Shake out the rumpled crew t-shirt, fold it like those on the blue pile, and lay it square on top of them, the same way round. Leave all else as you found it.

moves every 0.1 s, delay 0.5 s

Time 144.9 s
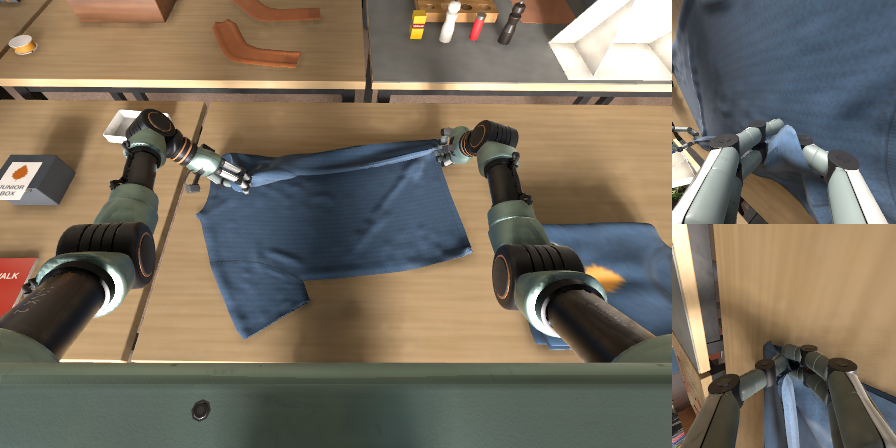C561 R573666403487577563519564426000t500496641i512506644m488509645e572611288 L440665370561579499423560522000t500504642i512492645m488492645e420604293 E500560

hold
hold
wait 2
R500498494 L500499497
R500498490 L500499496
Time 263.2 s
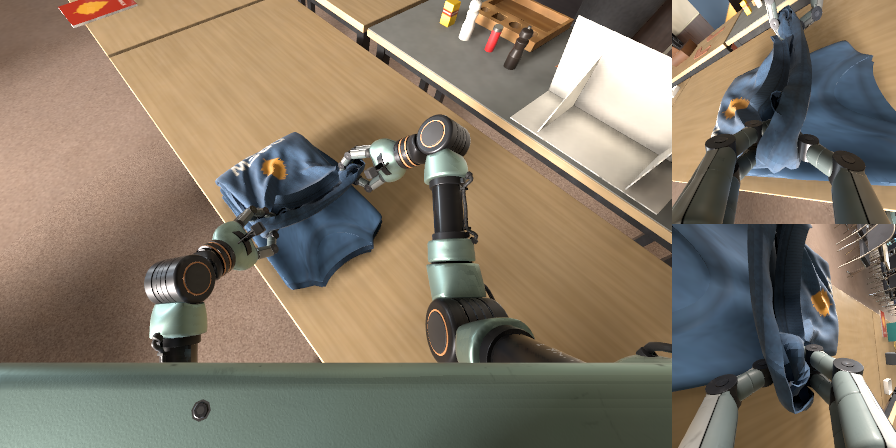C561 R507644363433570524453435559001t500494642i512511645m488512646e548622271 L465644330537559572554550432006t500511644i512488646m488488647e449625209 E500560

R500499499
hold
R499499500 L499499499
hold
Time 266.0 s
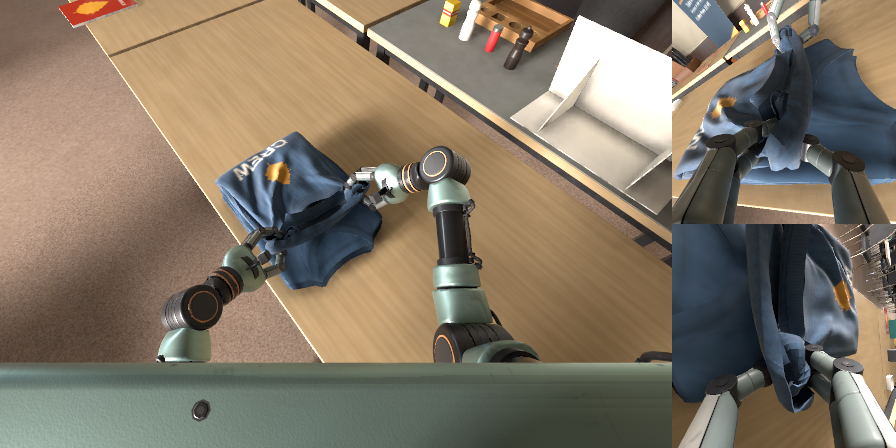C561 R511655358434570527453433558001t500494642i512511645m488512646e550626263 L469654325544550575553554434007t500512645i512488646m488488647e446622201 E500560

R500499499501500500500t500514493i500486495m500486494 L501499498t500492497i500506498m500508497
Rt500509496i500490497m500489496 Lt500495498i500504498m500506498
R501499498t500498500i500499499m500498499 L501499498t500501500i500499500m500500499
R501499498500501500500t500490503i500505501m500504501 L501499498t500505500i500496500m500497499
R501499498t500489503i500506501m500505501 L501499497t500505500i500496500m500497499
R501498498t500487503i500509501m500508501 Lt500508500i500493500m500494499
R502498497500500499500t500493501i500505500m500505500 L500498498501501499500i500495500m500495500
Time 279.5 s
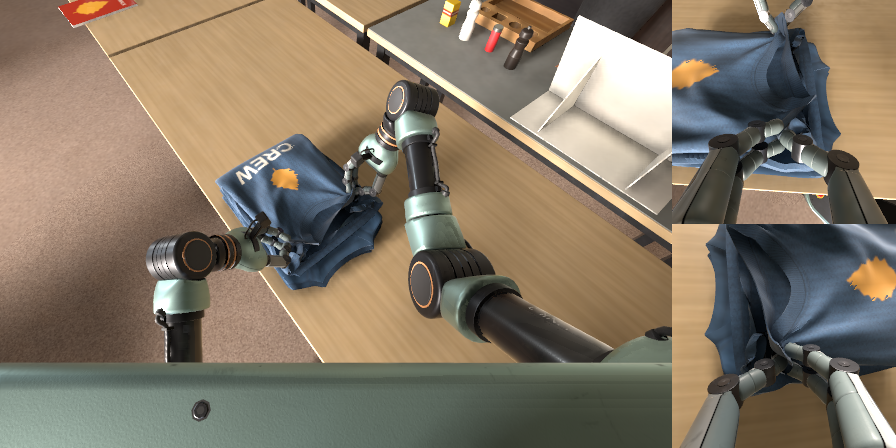C561 R511650357462592488438485577000t500495642i512509645m488509645e541611287 L473649321549575544563505422000t500504642i512491645m488494644e450628219 E500560

R506500494503500501500 L502500493502500498500
R506499494503500501500 L503500493502500498500
R506499494503500502500 L503500492502500498500
R506500493503500502500 L503500492501501498500
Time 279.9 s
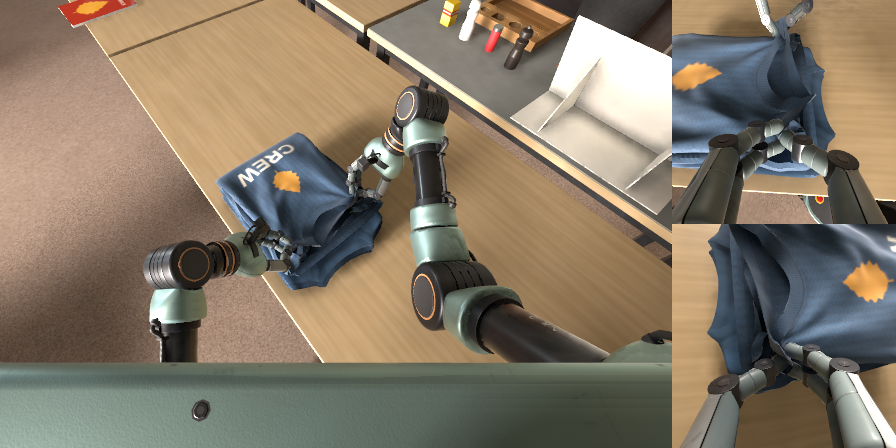C561 R513650355459591492439479576000t500495642i512509646m488509645e542614283 L474649319551572546562506422000t500504642i512491645m488494644e449627215 E500560

R506500492503500501500 L503500492502501498500
R506500492503500501500 L504500491502500497500
R506500492503500502500 L504501491
R507501491503500502500 L505501491502500498500
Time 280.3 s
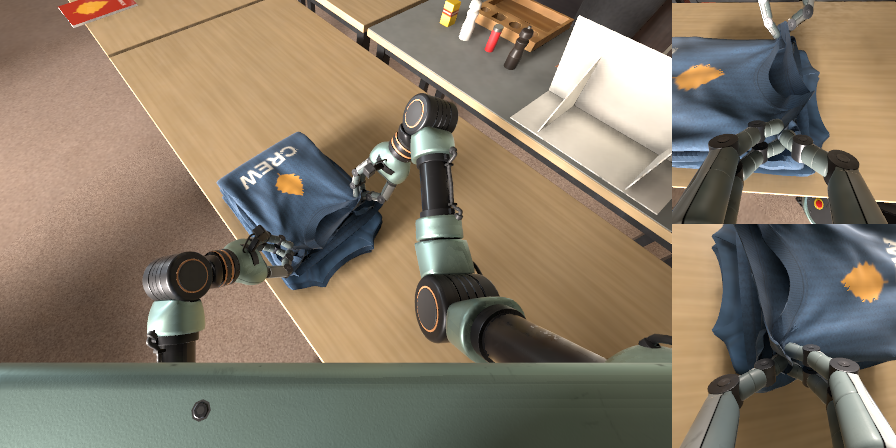C561 R516650353457590496439474575000t500495642i512509646m488509645e543617279 L475649316554569549563506422000t500504642i512491645m488495644e448626211 E500560

R507501492503500502500 L505501491502500498500
R505500495
hold
R500500499
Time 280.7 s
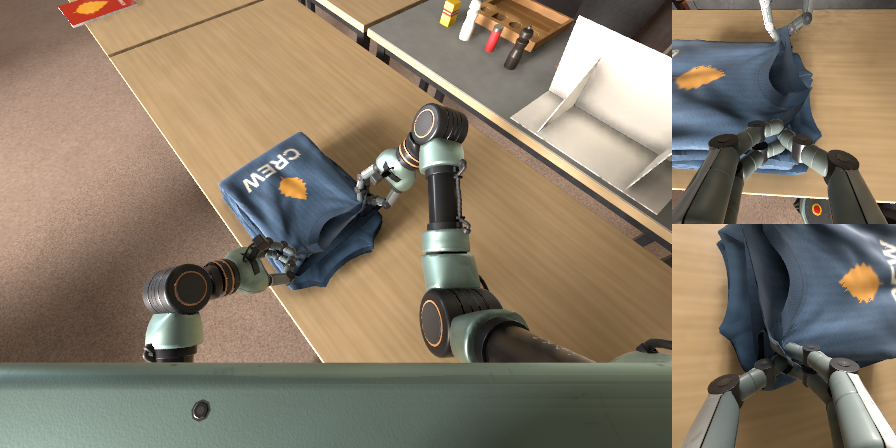C561 R518650351455590500440470574000t500495642i512509646m488509645e545620275 L476649313556567549562506422000t500504642i512491645m488495644e448624206 E500560

hold
L500499498
hold
hold
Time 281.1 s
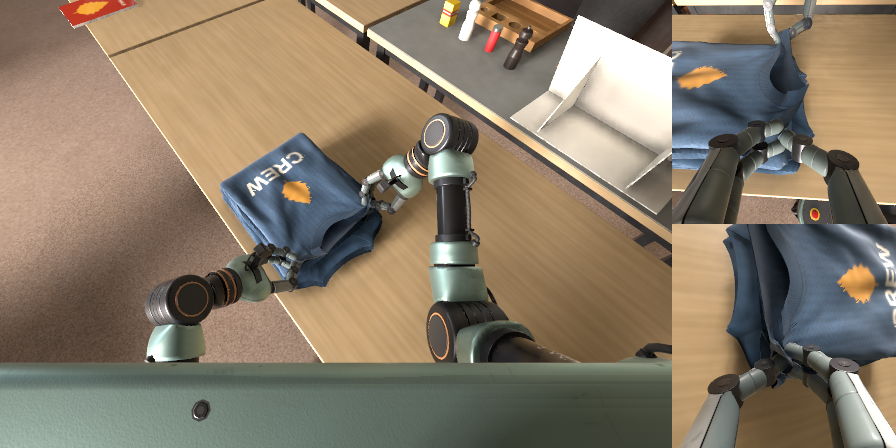C561 R520651349453588504441466573000t500495642i512509646m488509645e547623271 L477650310557564551563506422000t500504642i512491645m488495644e450622202 E500560

hold
hold
hold
R502501497501501500500 L500502499
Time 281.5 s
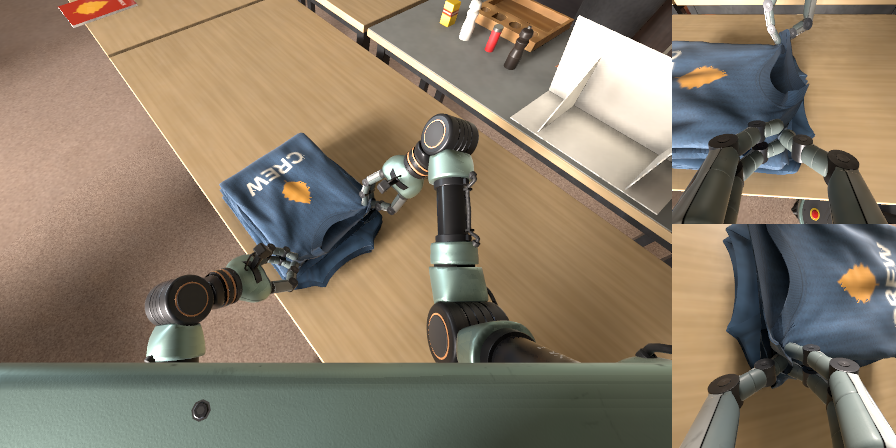C561 R520651348453588503441466573000t500495642i512509646m488509645e548623270 L477650310557564551563505422000t500504642i512491645m488495644e450622202 E500560

R503503495502501500500 L500504498
R504504494 L500505497501500499500
R503504494501500500500 L500504497
R503504494502500500500 L500504498
R503503495 L501504498
R503502495502501499500 L501503498
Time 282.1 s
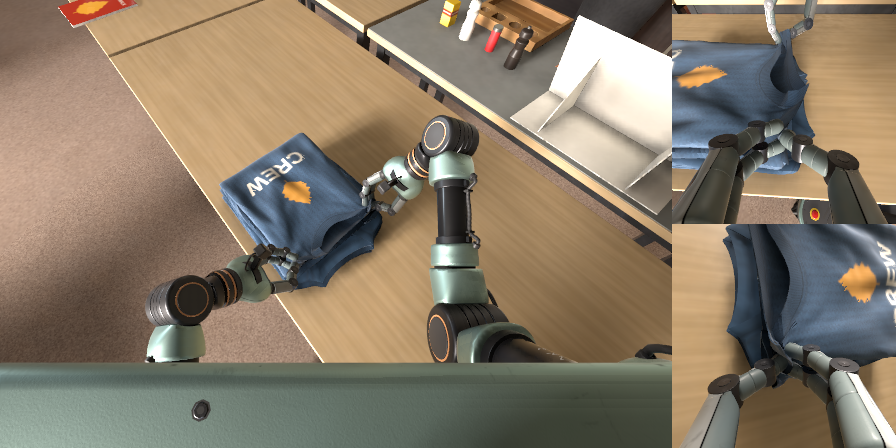C561 R521652348453588504442465573000t500495642i512509646m488509645e548623270 L477651310557564551563505422000t500504642i512491645m488495644e450622202 E500560

R503501495 L501501498501500499500
R503500496501500500500t500512494i500486494m500486494 L501500498t500488493i500514494m500510495
R503500496t500499500i500496498m500497498 L501500497t500501500i500503499m500500499
R503500496t500491504i500503501m500504501 L501499497501500499500t500509503i500496501m500493502
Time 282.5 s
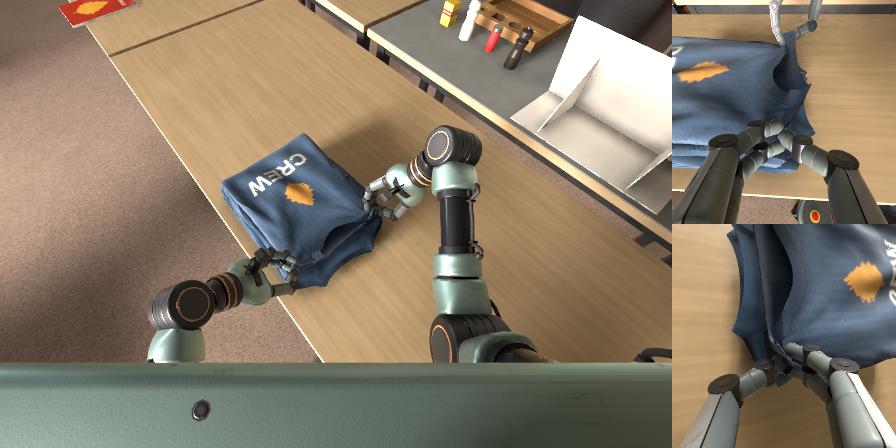C561 R522653346453588506442464573000t500495642i512509646m488509645e549625266 L477653310558563551563505422000t500504642i512491645m488495644e449622201 E500560

R503499496t500488504i500506501m500506501 L502499497t500512503i500494501m500490502
R502498497t500487503i500508501m500508501 L502499497t500513503i500491501m500489502
R502499497501500499500t500493501 L502499497501500499500t500507502i500494501m500494501
R502499497t500496500i500505500m500505500 L502499497t500505500i500495500m500495500
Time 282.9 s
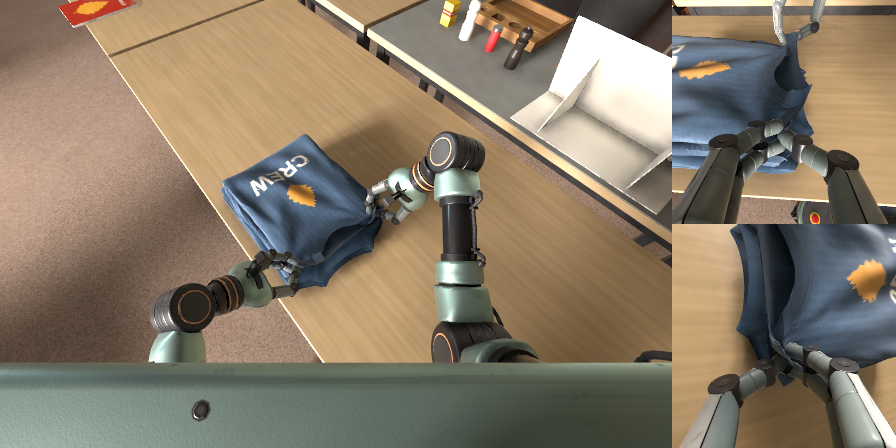C561 R523654345454588509442462572000t500495642i512509646m488509646e549626264 L478654309559562552563506422000t500504642i512491645m488495644e449621200 E500560

R501499497t500498500i500504500 L502499496501501499500t500504500i500496500m500496500
R502499497500501500500t500497500i500504500m500504500 L502499496t500504500i500496500m500496500
R502499497t500497500i500503500 L502499496501500499500t500504500i500496500m500496500
R501499497t500495500i500505500m500505500 L502499496t500504500i500496500m500496500
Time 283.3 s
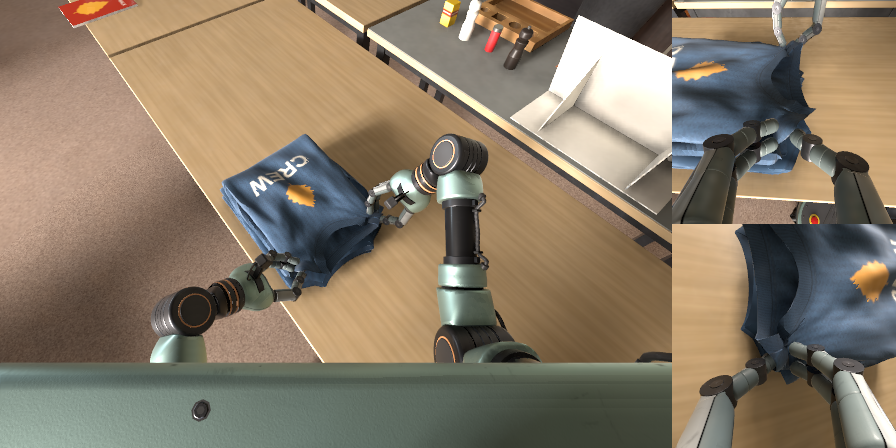C561 R524654344454588509442462572016t500483646i512515647m488515647e550626263 L479654308559561552563506422015t500517645i512485646m488485646e449620199 E500560

R501498497 L502499496501500499500
Li500498500
Ri500501500m500501500 Lm500499500
hold
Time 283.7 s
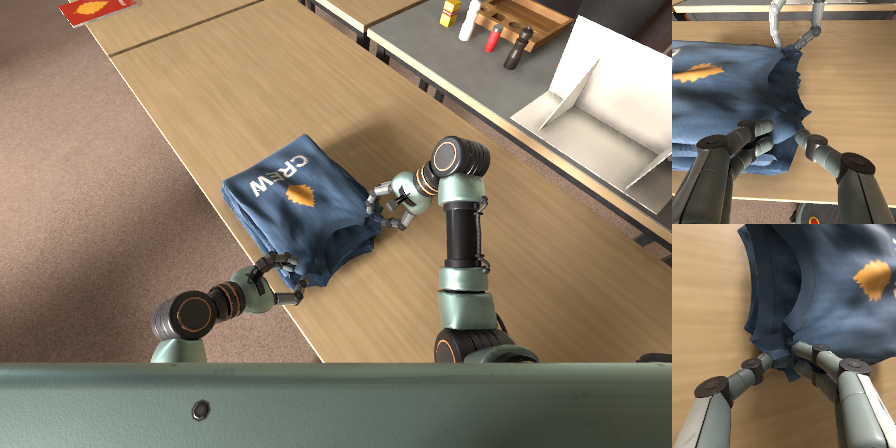C561 R525654343455589510442462572024t500479646i512520647m488520647e550627261 L479653307560560553562506422024t500522646i512480647m488480646e450620197 E500560

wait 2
R501495499t500498500i500502500m500502500 L499495498499500500500t500502500i500497500m500497500
R502491498501500500500t500497500i500504500m500503500 L498491497t500504500i500496500m500496500
R503489499t500496500m500504500 L497490497499500500500t500504500i500496500m500496500
R503489498 L496490497t500503500i500497500m500496500
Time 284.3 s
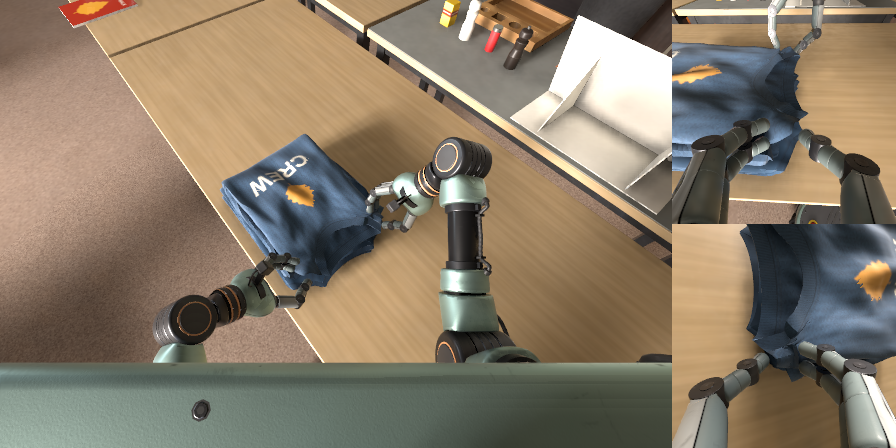C561 R525654342454589510442462573032t500475646i512524647m488524647e551627261 L480653306561559553562506422031t500525646i512477647m488477647e450619196 E500560

R504489499t500496500i500504500m500504500 L495490497499500500500t500503500i500496500m500496500
R504490499501500501500 L495490497t500504500i500496500m500496500
R504491500502500501500t500495500i500505500m500505500 L494490498498500500500t500505500i500495500m500496500
R505491499502500501500t500497500i500503500m500503500 L492489499498500501500m500497500
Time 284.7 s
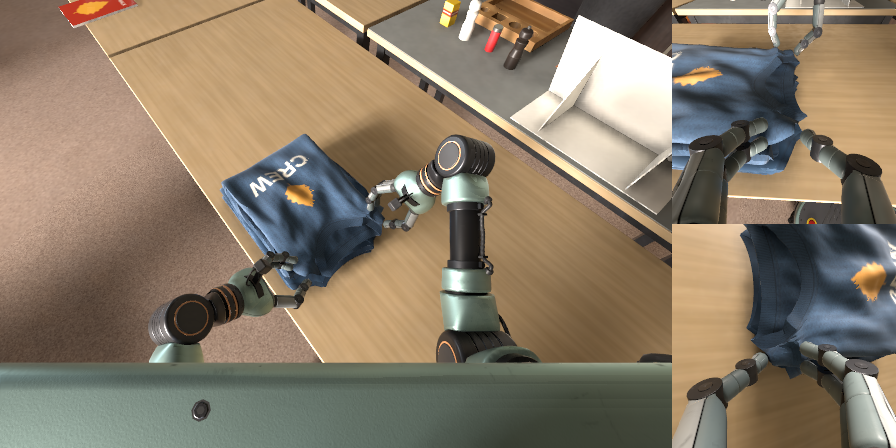C561 R526652342454588510442462572036t500473646i512526647m488526647e551627261 L479651306561559553562505422036t500527646i512474647m488474647e450619196 E500560

R504491499502500501500t500495500i500506500m500506500 L491489500498500501500t500505500i500495500m500495500
R505491500503500501500t500497500i500503500m500503500 L489489501497500501500
R506491501503500502500t500494500i500506500m500506500 L488490502497500501500t500506500i500494500m500494500
R506491501502501502500t500497500i500503500m500503500 L488491503498500501500t500503500i500496500m500496500
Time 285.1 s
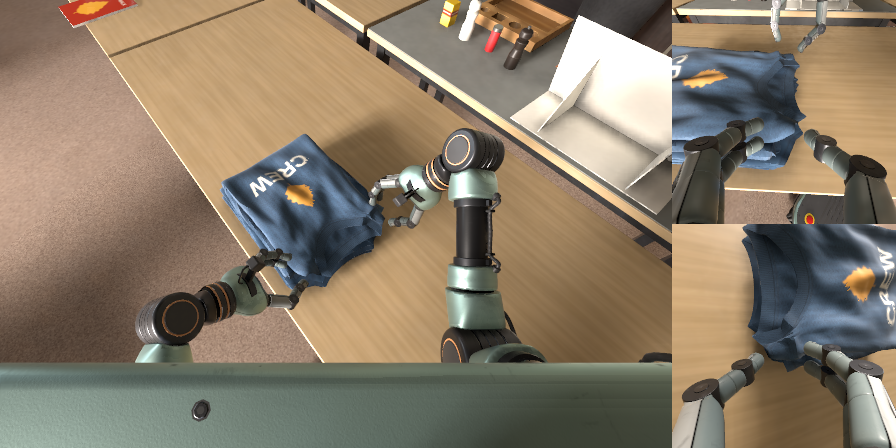C561 R527647342454588511443461572044t500469646i512530647m488530647e553627262 L477647305561560552563504422045t500531646i512470647m488470647e446619195 E500560

R506491501502501501500t500493500i500507500m500507500 L488492505500500503500t500506500i500494500m500494500
R507491502503500501500t500497500i500504500m500504500 L487493507501500506500t500504500i500496500m500496500
R508491502503500501500t500493500i500507500m500507500 L486494509502501507500t500506500i500494500m500494500
R509492502503500501500t500496500i500504500m500504500 L485495510502501507500t500503500i500496500m500496500
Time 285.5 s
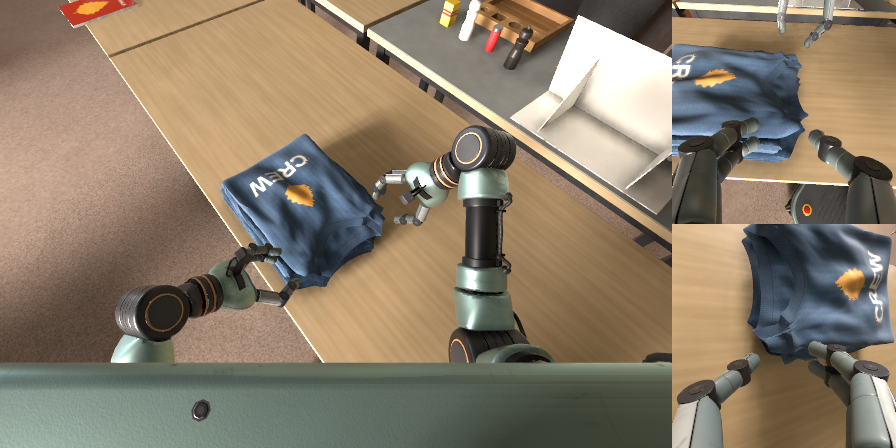C561 R529644342453587515443457570054t500464646i512535647m488535647e556627262 L473643305560563549563501422054t500537646i512465647m488465647e435620198 E500560

R508492503503501501500t500493500i500507500m500507500 L484495511502501507500t500506500i500494500m500494500
R508491503502501502500t500496500i500504500m500504500 L483495512502501508500t500504500i500496500m500496500
R509491503502500502500t500494500i500506500m500506500 L483496512502500508500t500507500i500494500m500493500
R510492504503500501500 L483495512503500507500t500504500i500496500m500496500
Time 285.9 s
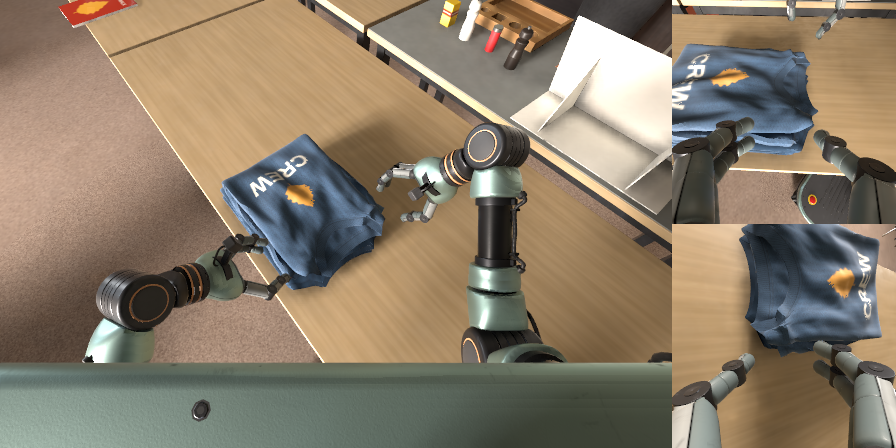C561 R532641343451585518444454569065t500458646i512541647m488541647e561627262 L468640308556567549562505422066t500542646i512459647m488459647e422621203 E500560

R511492504503500501500t500494500i500506500m500506500 L483495512503500507500t500506500i500494500m500494500
R510492504502501501500m500504500 L482495511502500507500t500503500i500497500m500497500
R511492505502501501500t500494500i500506500m500506500 L481495512503499508500t500506500i500494500m500494500
R512493505503500501500t500497499i500503499m500503499 L481495513503499508500t500502500i500497500m500497500
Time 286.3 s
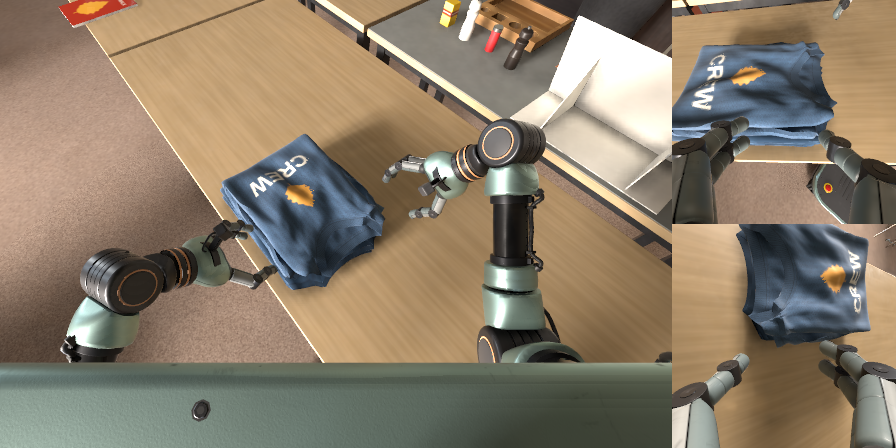C561 R536637345450584521446450568078t500452646i512547647m488547647e566626262 L461638313550571550560514421077t500548646i512453647m488454647e411621211 E500560

R512493505503500502500t500494499i500506499m500506499 L481495513503499508500t500506500i500493500m500493500
R512493506503500502500t500497500i500503500m500503500 L481495513503499508500t500502500i500497500m500497500
R512492506503501501500t500494500i500507500m500507500 L481495514503499507500t500507500i500493500m500493500
R513493506503501501500t500499500i500502500m500502500 L480495513503499507500t500503500i500497500m500497500
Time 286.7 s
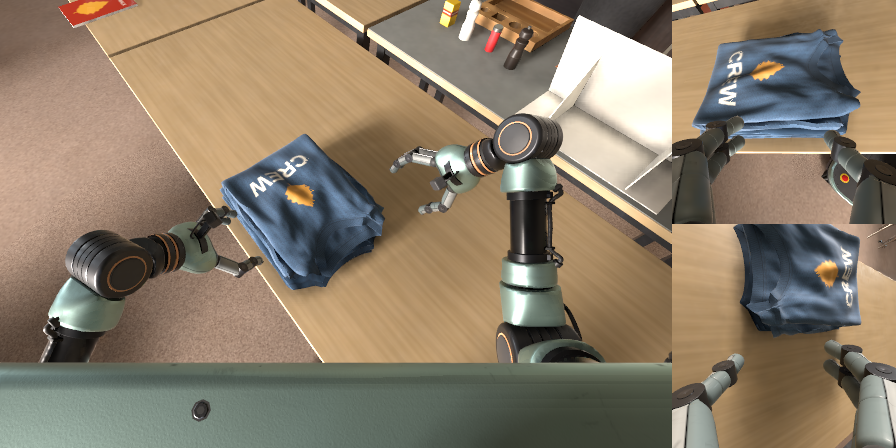C561 R540634347449582525447447567089t500446646i512553647m488552647e573625263 L453637319542574552558523422088t500553646i512448647m488448647e401618217 E500560

R513493507t500494500i500506500m500506500 L479494513504499508500t500507500i500493500m500493500
R513493507502500501500t500497500i500502500m500502500 L480494514504499508500t500503500i500497500m500497500
R514493507503500501500t500492500i500507500m500507500 L480494514503499507500t500507500i500493500m500493500
R515494507503500501500t500498500i500502500m500503500 L479494514503499507500t500503500i500497500m500497500
